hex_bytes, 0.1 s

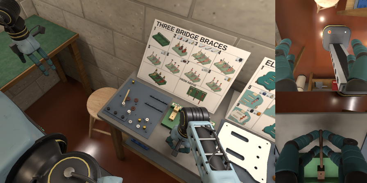R 173 665 229, -1 100 -1, -85 0 52, 2, tips 19 -10 130, 19 9 131, -19 9 131, -19 -9 131. L -391 506 500, 0 100 0, 86 0 -52, 112, tips 19 66 131, 19 -66 131, -19 -66 131, -19 66 131. Base. Camera 1553, 2 81 59, 100 -2 0

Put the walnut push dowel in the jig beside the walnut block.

800800800800800800FFF800800800800800800800800800800800800800800800800800800000800800800800800800800800800800800800800800800
